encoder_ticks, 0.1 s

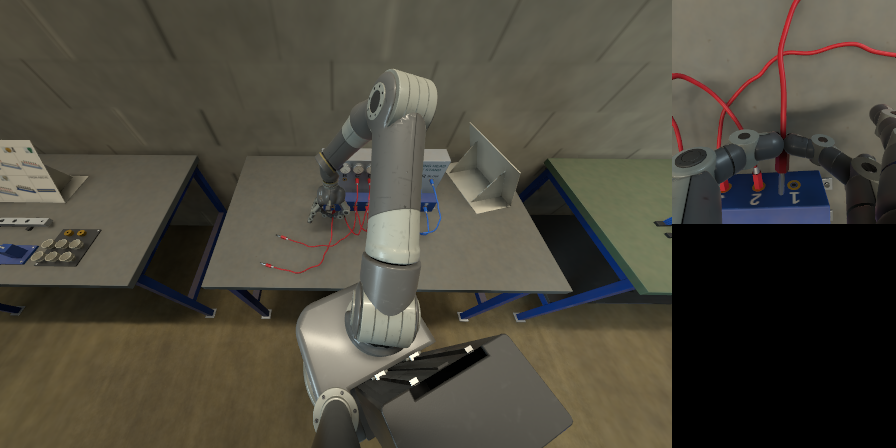R joints 31 45 25 108 -39 49 -60, 531 -89 895, -15 3 -99, 54 84 -5, 0, tips 0 -13 159, 30 96 176, 0 10 162, -30 96 176. Torso joints 841. Base. Head -24 56. Camera 5 127 1698, 50 -22 -83, -40 -91 0
2401,2561,2333,3273,1601,2607,1366,0,0,-13,159,30,96,176,0,10,162,-30,96,176,841,0,0,2048,1777,2691

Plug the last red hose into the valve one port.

2375,2618,2305,3245,1569,2559,1374,0,0,10,142,30,96,176,0,-25,133,-30,95,176,841,0,0,2048,1777,2691
